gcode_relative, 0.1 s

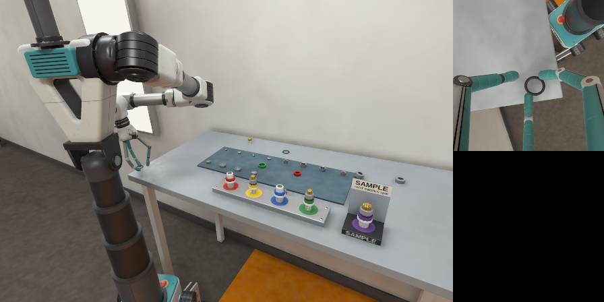R 301 44 33, 6 -15 -99, -37 91 -17, 37, tips 0 -25 199, 22 12 199, -22 13 200. Base. Camera -648 -551 561, 89 18 -42, 16 -98 -8

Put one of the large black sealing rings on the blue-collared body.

G91 G1 X2.6 Y-10.2 Z4.8 A0.0 B0.0 C0.8 S33.4
